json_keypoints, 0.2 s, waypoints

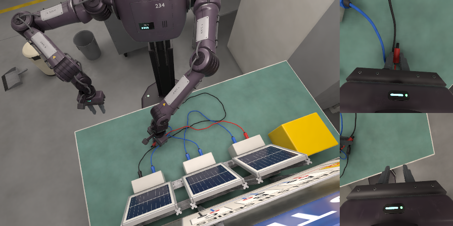R 407 -328 201, 26 0 -97, -1 -100 0, 36. L 547 -71 19, 15 -21 -97, -80 -59 0, 16. Base. Camera 825 44 1092, -38 -2 -92, 8 99 -6
{"right": {"points": [376.4, -327.8, 317.4, 407.6, -299.7, 201.6, 407.0, -355.8, 201.4]}, "left": {"points": [528.6, -46.7, 134.7, 532.4, -82.2, 18.7, 561.7, -60.6, 18.8]}, "base": [0.0, 0.0, 0.000]}

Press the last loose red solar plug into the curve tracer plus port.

{"right": {"points": [376.4, -327.9, 317.5, 407.5, -299.8, 201.6, 406.9, -355.9, 201.4]}, "left": {"points": [528.0, -47.0, 133.9, 538.1, -78.1, 18.0, 554.3, -66.2, 17.9]}, "base": [0.0, -0.1, 0.000]}
